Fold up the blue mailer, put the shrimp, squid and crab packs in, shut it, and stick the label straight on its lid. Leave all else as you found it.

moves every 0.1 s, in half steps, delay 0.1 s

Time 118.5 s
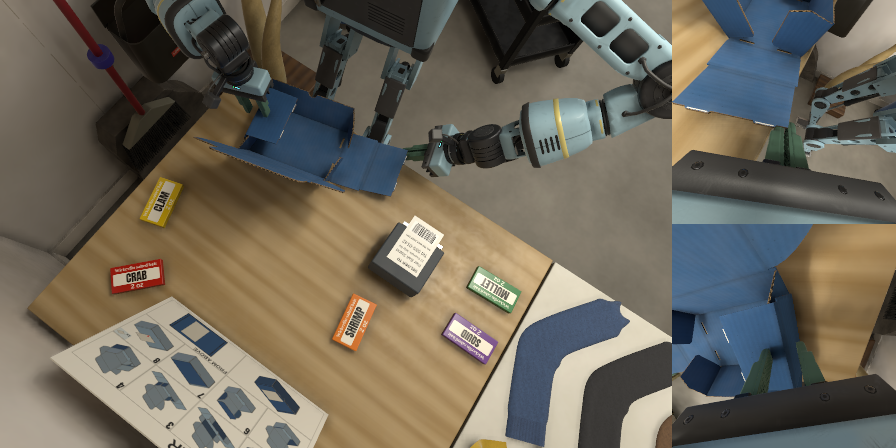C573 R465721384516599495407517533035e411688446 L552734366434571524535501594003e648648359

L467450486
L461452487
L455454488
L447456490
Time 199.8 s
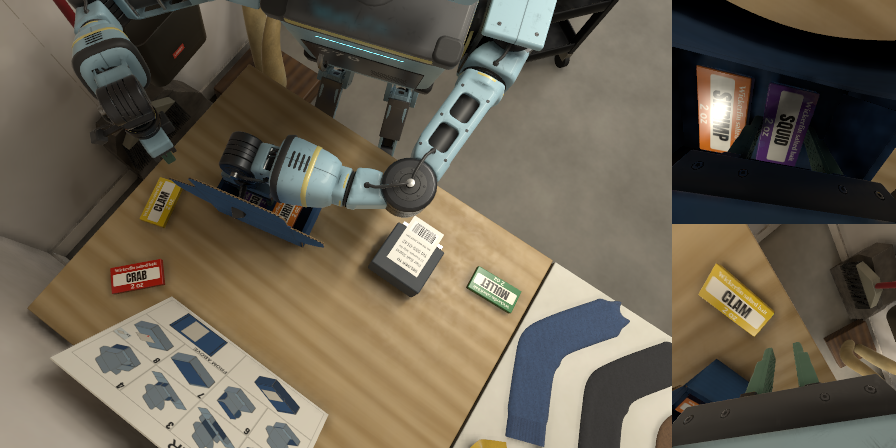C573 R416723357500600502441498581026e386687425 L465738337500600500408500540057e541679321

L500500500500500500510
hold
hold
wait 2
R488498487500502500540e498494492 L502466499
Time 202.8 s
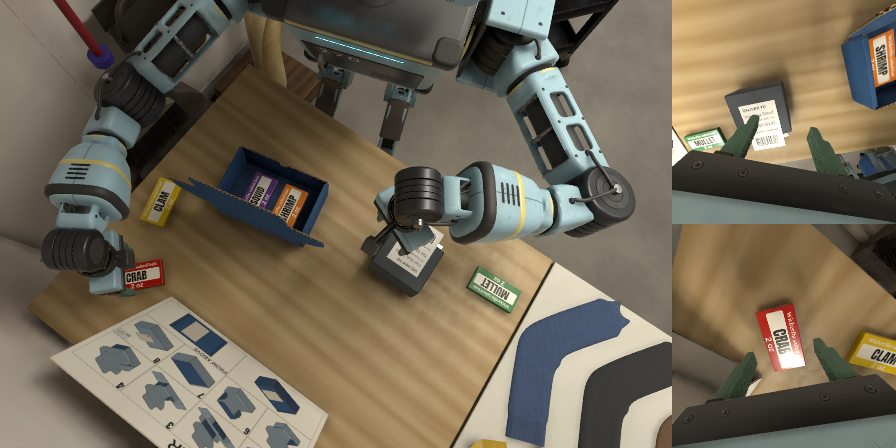C573 R402730291500600502481499598079e411682367 L537700305500600500451500587067e613662310

L500500500
hold
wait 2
R501500502
hold
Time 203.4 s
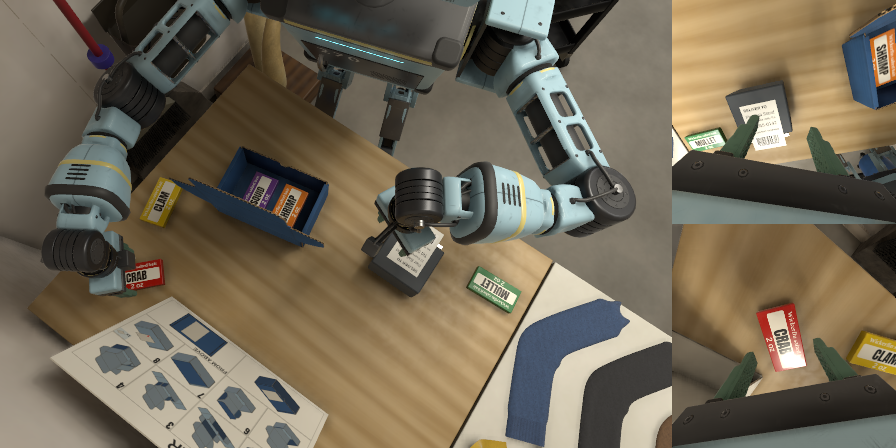C573 R402729291500600501481499598079e411682367 L537700305500600500451500587067e613662310

hold
hold
R498520501
R496540501
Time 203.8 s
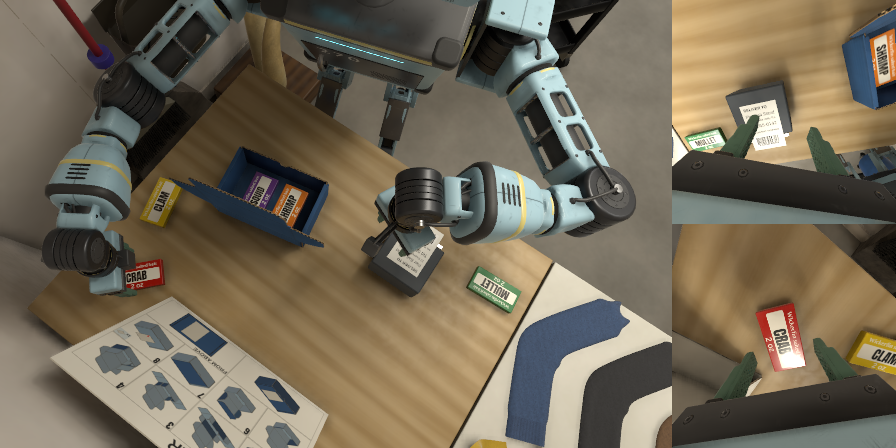C573 R402731291500600501481499598079e411682367 L537700305500600500451500587067e613662310

R496548501
R498542501
R498526501
hold
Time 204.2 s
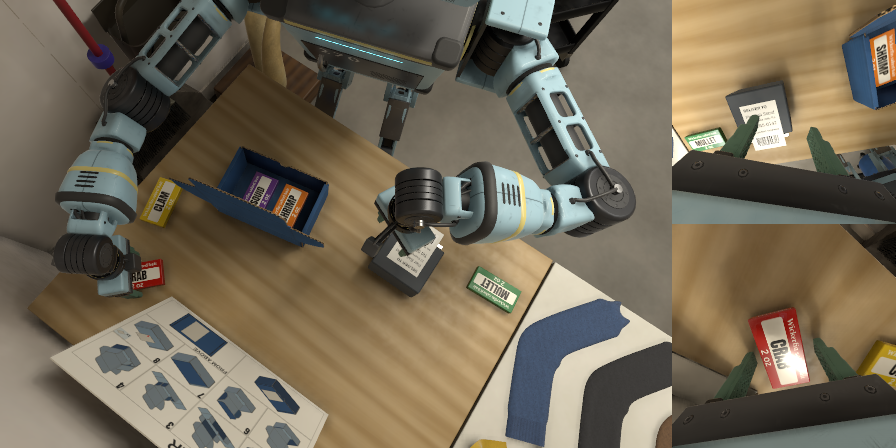C573 R402739291501600502481499598079e412686367 L537700305500600500451500587067e613662310

R500500500
hold
R500500500500500500495
hold
R500500500500500500495
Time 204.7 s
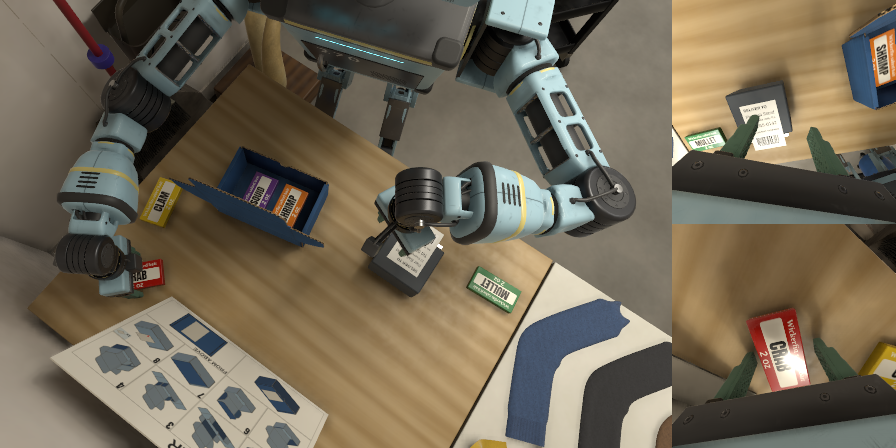C573 R401740291500600501481499598077e412686367 L537700305500600500451500587067e613662310

R500500500500500500495
R500500500500500500495
R500500500500500500495
R500500500500500500495
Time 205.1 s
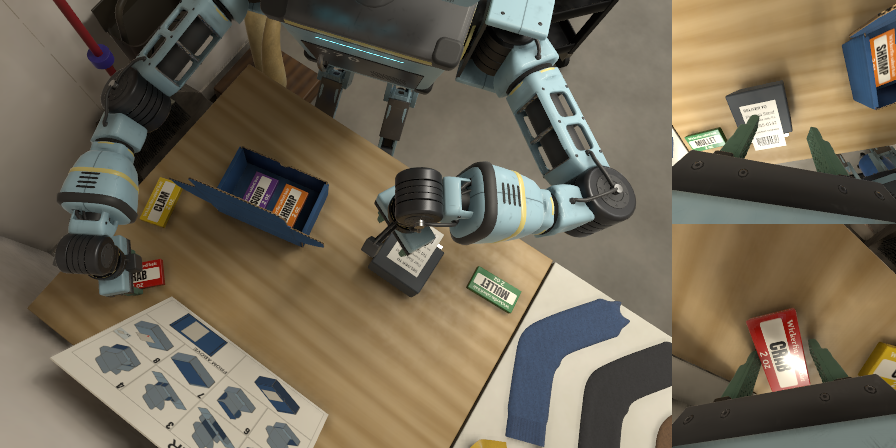C573 R401740291500600501481499598067e412686367 L537700305500600500451500587067e613662310

R500500500500500500495
R500500500500500500495
R500500500500500500495
hold
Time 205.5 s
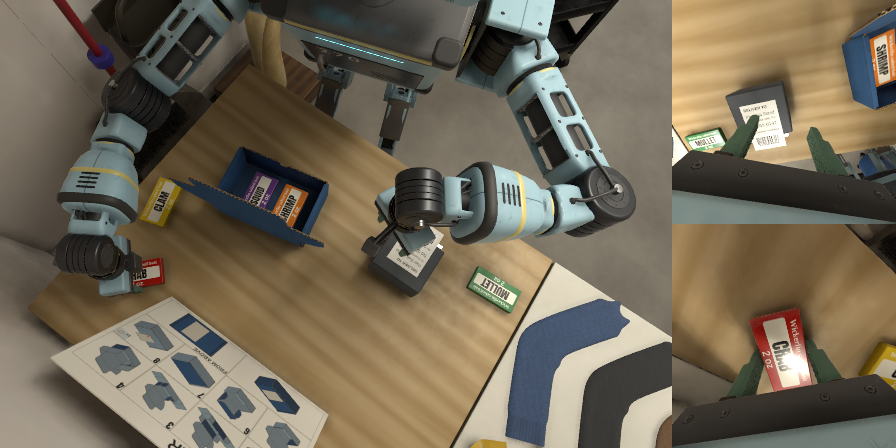C573 R401740291500600501481499598058e412686367 L537700305500600500451500587067e613662310

hold
R500500500500500500495
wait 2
R497476505
R493452513
R487434531500498500500
R481432552502496499500e450482547
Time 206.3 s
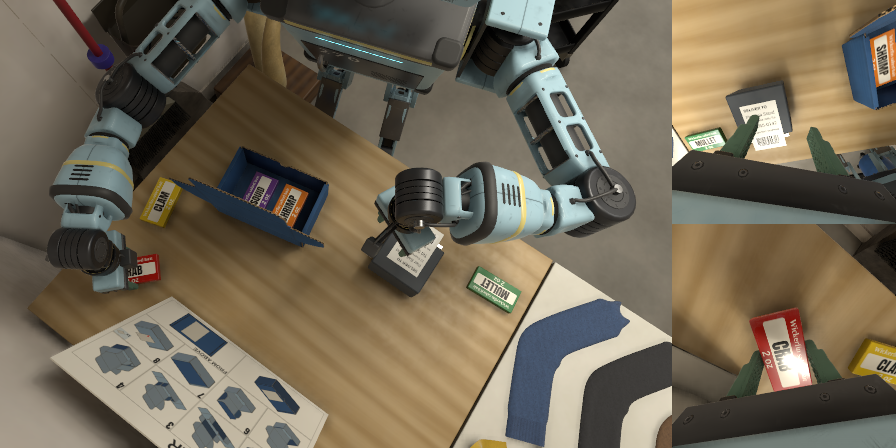C573 R401733293500600501480499598058e410685369 L537700305500600500451500587067e613662310

R478440570502486499500
R482452581501476497500
R489462590501470497500
R494468592502470499500
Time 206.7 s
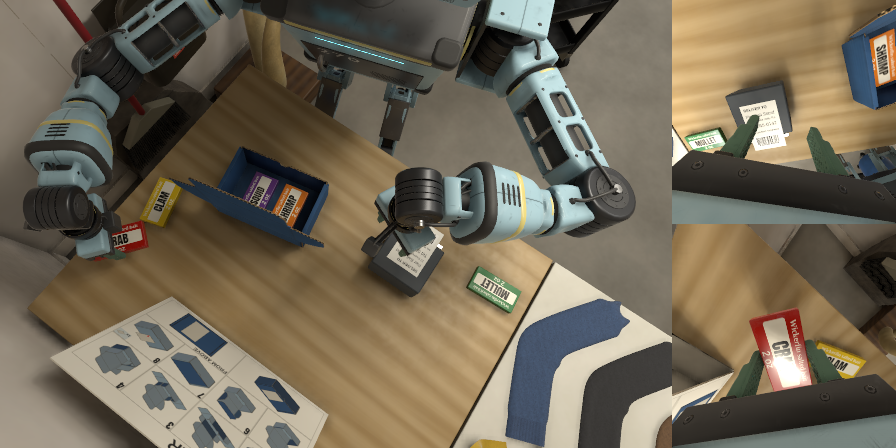C573 R396720311500600501465499594058e396682386 L537700305500600500451500587067e613662310

R502474592500470500500e454480586
R509478594502470499500e457470589
R519480595502470499500
R529484592501470497500
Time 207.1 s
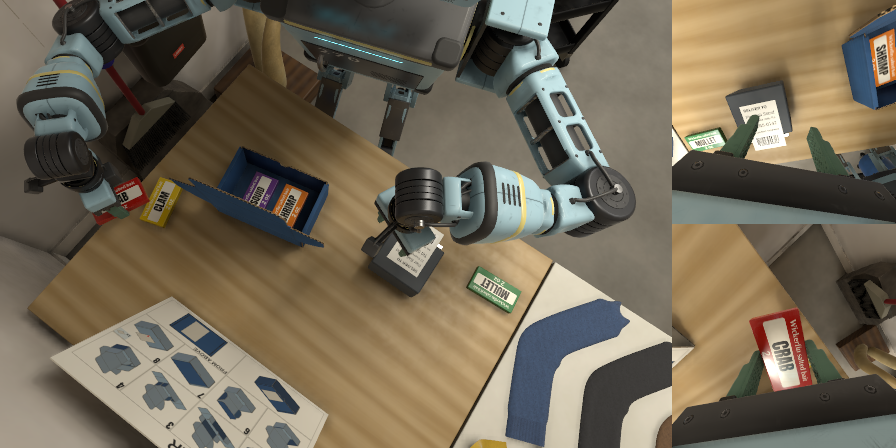C573 R397715328499600501448499585058e388679400 L537700305500600500451500587067e613662310

R540484586501470497500
R551484580502470499500
R562486570502470499500
R572488561501470497500
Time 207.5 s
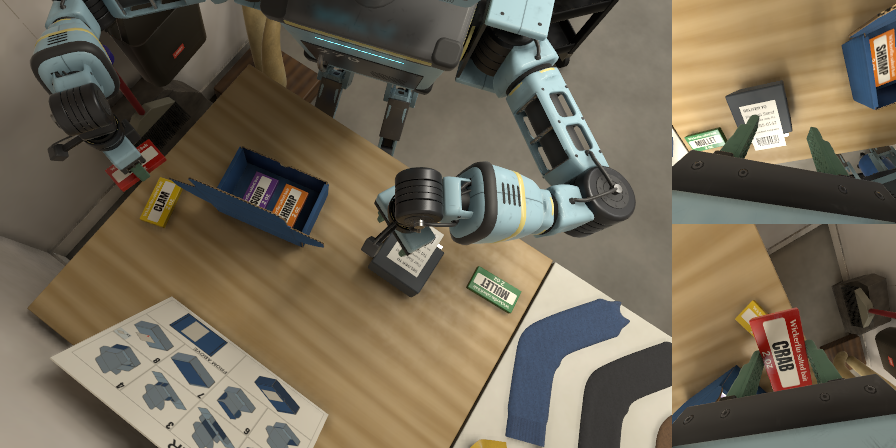C573 R406711346499600501430499572058e384676416 L537700305500600500451500587067e613662310

R580488546501470497500e499490509 L500500500
R588490533502470499500
R595492516502470499500
R597494503501472497500e511508436
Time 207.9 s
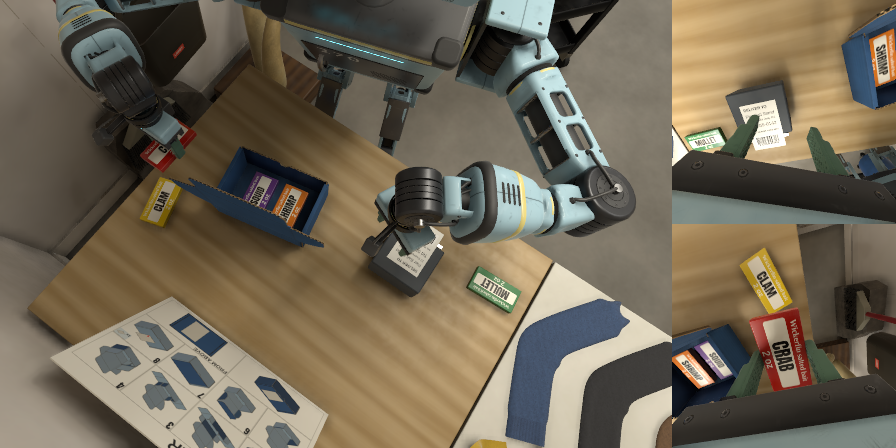C573 R424709356499600501416498554058e384674419 L537700305500600500451500587067e613662310

R596494491499476498500e514492424
R595496482499480498500e518478417
R595498474500488500500e527476407
R592500465500496500500e535474405
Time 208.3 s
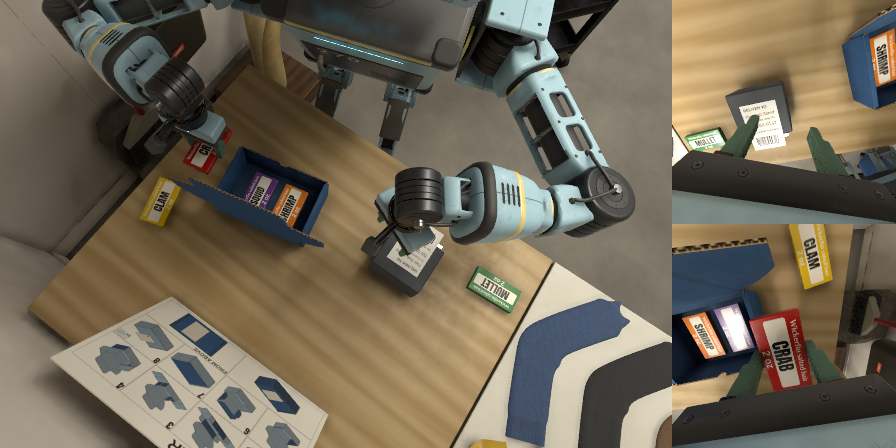C573 R445708353499600501408499540058e387673403 L537700305500600500451500587067e613662310

R587506458
R582512453e549502409
R578520448
R571528446
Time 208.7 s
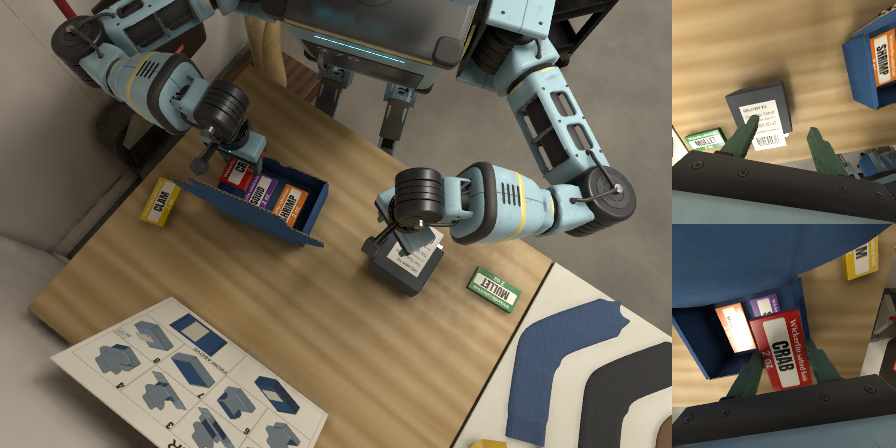C573 R465711342499600502408498539058e399671378 L537700305500600500451500587067e613662310

R556548453
R539570465
R519580481
R505580494
